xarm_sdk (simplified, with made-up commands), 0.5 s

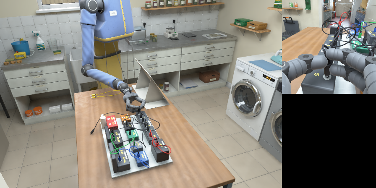R 929 -417 95, 96 -23 -18, -24 -97 -3, 0, tips 0 -14 159, 15 4 162, -15 12 161. Base. Camera 1839 -1127 871, -68 55 -50, 64 77 -3
arm.set_servo_cartesian([929.3, -417.2, 95.1, -172.0, -79.4, -21.5])
arm.set_gripper_position(0)
arm.move_thumb(0.0, -14.1, 159.3)
arm.move_index(15.2, 3.8, 161.5)
arm.move_middle(-15.2, 11.9, 161.0)
base.move(0.0, 0.0, 0.0)

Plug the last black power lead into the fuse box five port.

arm.set_servo_cartesian([929.6, -417.7, 82.5, -173.3, -78.7, -20.0])
arm.move_thumb(0.0, -4.7, 153.8)
arm.move_index(15.2, -4.6, 156.1)
arm.move_middle(-15.2, 3.0, 156.5)
